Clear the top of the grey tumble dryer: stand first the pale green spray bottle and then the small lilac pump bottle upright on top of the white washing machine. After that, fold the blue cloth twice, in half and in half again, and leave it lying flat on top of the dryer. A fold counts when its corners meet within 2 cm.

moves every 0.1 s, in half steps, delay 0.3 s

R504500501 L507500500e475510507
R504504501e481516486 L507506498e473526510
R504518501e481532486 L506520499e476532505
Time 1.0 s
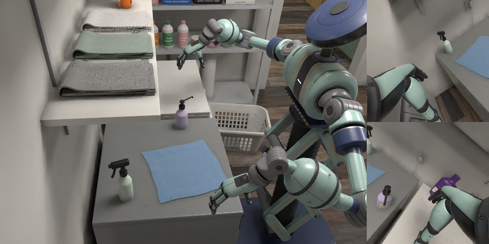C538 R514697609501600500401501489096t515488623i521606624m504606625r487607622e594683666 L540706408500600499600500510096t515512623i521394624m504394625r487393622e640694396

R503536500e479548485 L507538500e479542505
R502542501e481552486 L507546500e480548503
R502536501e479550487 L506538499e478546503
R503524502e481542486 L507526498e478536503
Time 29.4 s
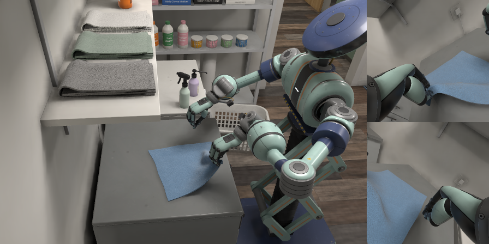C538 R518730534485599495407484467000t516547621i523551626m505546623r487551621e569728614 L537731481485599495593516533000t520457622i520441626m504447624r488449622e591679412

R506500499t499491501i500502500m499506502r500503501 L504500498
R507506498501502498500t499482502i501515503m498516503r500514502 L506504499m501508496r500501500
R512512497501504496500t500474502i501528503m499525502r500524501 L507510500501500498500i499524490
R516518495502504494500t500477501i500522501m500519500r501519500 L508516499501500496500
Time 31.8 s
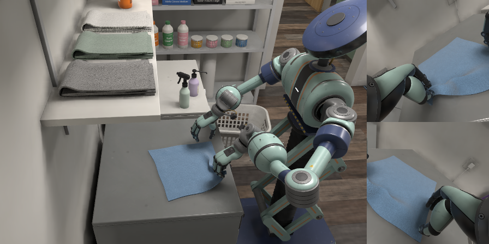C538 R529746530501600500402501478048t515515624i521578626m504578626r487579622e573735607 L542745478496600499595504532000t522458623i524442626m505451624r488452622e595685409

R506536495
R504522498
hold
R504508501m500501500 L502500501
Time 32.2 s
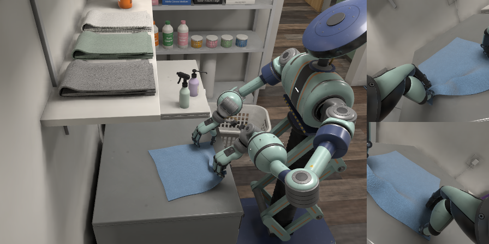C538 R531755528502600500402502480048t515515624i521578626m504578626r487579622e577739607 L542745478496600499595504532000t522458623i524442626m505451624r488452622e595685409

Rm500501500
Ri501501500
Rt500501500i501499500m500499500r500499500
Rt500505500i500495500m500496500r500495500
R504510501m500495500
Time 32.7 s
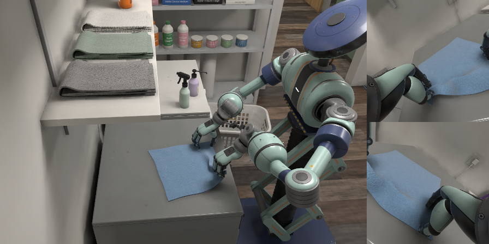C538 R531755528501600500402501480047t515515624i521578626m504577625r487579622e577739607 L542745478496600499595504532000t522458623i524442626m505451624r488452622e595685409

Rt500505500i500495500r500495500
Rt500505500i500495500m500495500r500495500
R503508502i500495500m500495500r500495500
Rt500505500i500494500r500495500
Rt500505500i500494500m500495500r500495500
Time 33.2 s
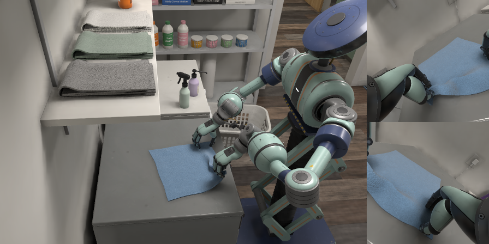C538 R531755528500600500402500480041t515518625i521575626m504574625r487574622e577739607 L542745478496600499595504532000t522458623i524442626m505451624r488452622e595685409

Rt500505500i500494500m500495500r500495500
Rt500506500i500494500m500495500r500495500
Rt500507500i500494500m500495500r500495500
Rt500507500i500493500m500495500r500495500
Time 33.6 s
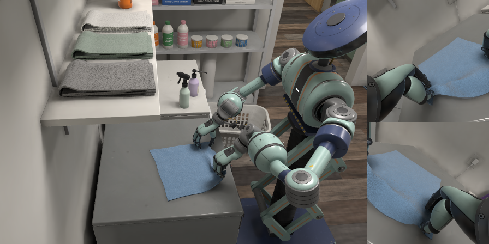C538 R531755528501600500402501480033t515522625i521570626m504569625r487568622e577739607 L542745478496600499595504532000t522458623i524442626m505451624r488452622e595685409

Rt500507500i500493500m500495500r500495500
Rt500507499i500493499m500494499r500495500
Rt500508499i500492499m500494500r500495500
Rt500508499i500493499m500495500r500494500
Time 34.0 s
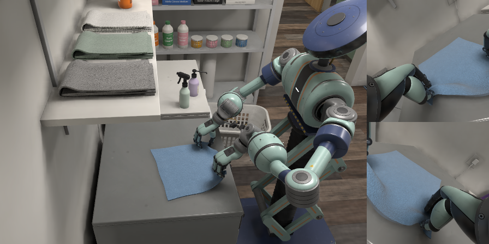C538 R531755528501600500402501480023t515526625i521564626m504565626r487561622e577739607 L543745478496600499595504532000t522458623i524442626m505451624r488452622e595685409

Rm500495500r500494500
Rt500506500i500494500m500495500r500494500
Rt499502500m500495500r500494500
Ri500494499m500494499
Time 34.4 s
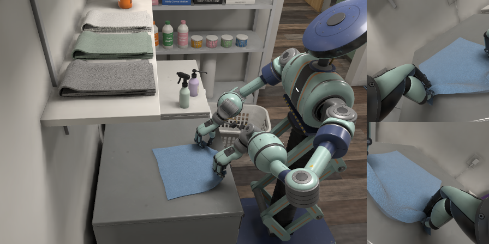C538 R531755528501600500402501480010t515533625i521557626m504558625r487555622e577739607 L542745478496600499595504532000t522458623i524442626m505451624r488452622e595685409

R504510501i500493498m500494499
Ri500497499m500494499
Rt501515495i499493497m501497498
Rt502528489i498485494m501493496
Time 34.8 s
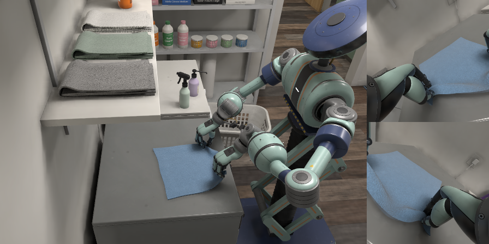C538 R530755528501600500402501480005t515533625i521552626m503553626r487547622e577739607 L542745478496600499595504532000t522458623i524442626m505451624r488452622e595685409

Rt504539481i498478489m501490494
Rt505539481
hold
hold
hold
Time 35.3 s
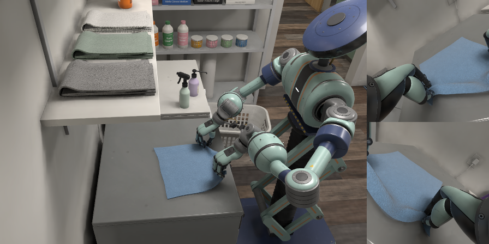C538 R531755528501600500402501480002t515535625i519552626m503551625r487547622e577739607 L543745478496600499595504532000t522458623i524442626m505451624r488452622e595685409

R502500501500498500500i498477489
R500488503499496502500
R496472502499494504500e484482505
R495458504498492506500
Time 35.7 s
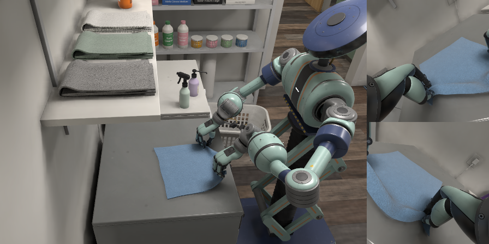C538 R531755528501600500402501480001t516536625i521552626m503551624r487547622e577739607 L543745478496600499595504532000t522458623i524442626m505451624r488452622e595685409

R495456504498492506500m502492496
R498466503499494504500
R499480502
hold
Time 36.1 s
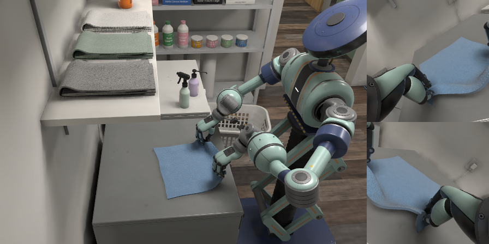C538 R529749529498600499403498475000t515539624i522554627m504544621r487547622e575737608 L542745478496600499595504532000t522458623i524442626m505451624r488452622e595685409

hold
R503498500
hold
hold
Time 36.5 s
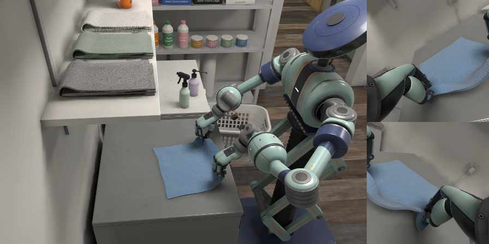C538 R529746529497600499404496473000t515539624i522554627m505544622r487547622e573735609 L542745478496600499595504532000t522458623i524442626m505451624r488452622e595685409

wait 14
R498486503499498504500 L500488503499500504500
R492472507498498509500 L495474506497500508500e484490511
R482450514495498516500 L488452513495500514500e477476515
R474434518492498521500 L483434517492498521500
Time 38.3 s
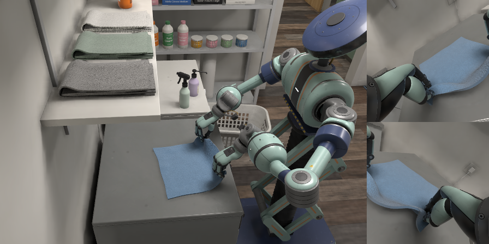C538 R528745529497600499404496473000t515540624i522554627m505544622r487547622e573735609 L542745478496600499595504532000t522458623i524442626m505451624r488452622e595685409

R469422522492496524500 L479422519491498526500
R469420522492496524500 L479420519491498526500
R469418522491496526500 L476418519491498526500
R469418522490496527500 L476420519491498526500e469468532
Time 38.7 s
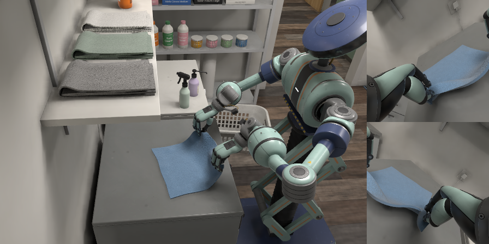C538 R524736532486599495405485472000t515540624i522554627m505544622r487547622e571732612 L539736480486599495594515532000t522457623i524442626m505451624r488452622e592681411

R468418523493498527500 L476420519491498526500e472464531
R469420522493498527500e488470523 L477420521491498526500
R469420522491496526500t505533483 L477420521491500526500
R469420522491496526500 L477420521490500527500t498471485
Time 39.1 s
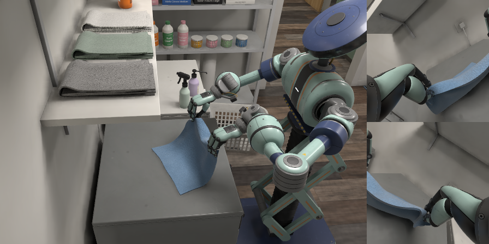C538 R516719536468594488411466471000t515540624i522554627m505545622r487547622e569726617 L533719484468594489588534532000t522457623i524442626m505451624r488452622e586675417

R469422522491496526500 L479424519491498526500
R471428519492498524500 L480430517491498523500e484474525
R478446516494498518500 L485446514493498517500r500501500e489478519
R487464511496498512500 L491464508496500512500e494488511
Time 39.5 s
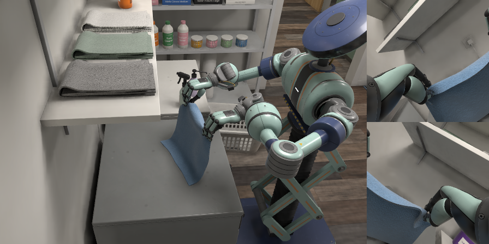C538 R508702541451586482419448472000t515541624i522555627m505545622r487547622e567721623 L526702488451585482580552529000t522457622i524442627m505451624r488452622e581667423

R495482504 L496482505e498500503
R500492500499500504500 L502494501e499504502
hold
hold
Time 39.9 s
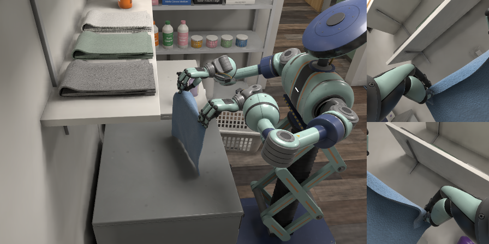C538 R502690544441577477428437473000t515541624i522555627m505545622r487547622e567718626 L522690491441577477572564527000t522456623i524441627m505451624r488453622e579662427

hold
hold
hold
L506498502
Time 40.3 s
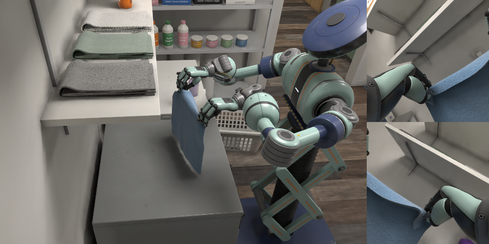C538 R502689544439576477429435473000t515541624i522555627m505545622r487547622e567718626 L522689491440577477572564527000t522456623i524441627m505451624r488453622e579661427

hold
hold
hold
hold
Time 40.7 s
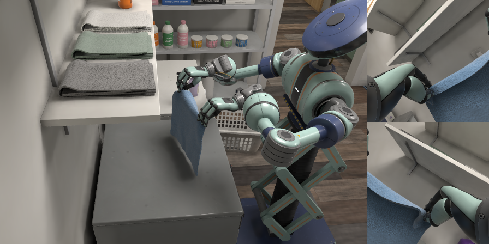C538 R502689544439576477429435473000t515541624i522555627m505545622r487547622e567718626 L522689491440577477572564527000t522456623i524441627m505451624r488453622e579661427

R503498500 L501500498
R494504495 L492506497
R482514491 L480514493
R462526484 L462526484
